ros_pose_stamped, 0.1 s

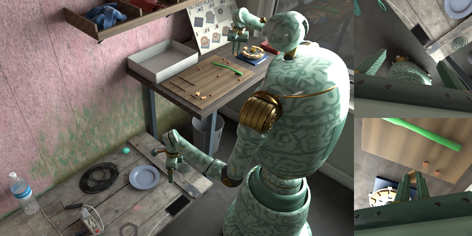R 523 -434 909, -1 1 -100, 90 44 -1, 15. L 422 292 630, 0 0 -100, 47 -88 0, 110. Base. Camera -139 991 1746, 46 -60 -66, -80 -61 0
right_pose: {position: {x: 0.5235, y: -0.4337, z: 0.9091}, orientation: {x: -0.528, y: -0.849, z: 0.000, w: 0.006}}
right_gripper: {position: 0.0145}
left_pose: {position: {x: 0.4215, y: 0.2917, z: 0.6304}, orientation: {x: -0.970, y: -0.242, z: 0.001, w: 0.000}}
left_gripper: {position: 0.1100}
base: {forward: 0.0000, left: 0.0000, turn_left: 0.000}

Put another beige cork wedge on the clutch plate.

right_pose: {position: {x: 0.5273, y: -0.4928, z: 0.9105}, orientation: {x: -0.546, y: -0.837, z: 0.001, w: 0.002}}
right_gripper: {position: 0.0076}
left_pose: {position: {x: 0.4217, y: 0.2919, z: 0.6302}, orientation: {x: -0.970, y: -0.242, z: 0.001, w: 0.000}}
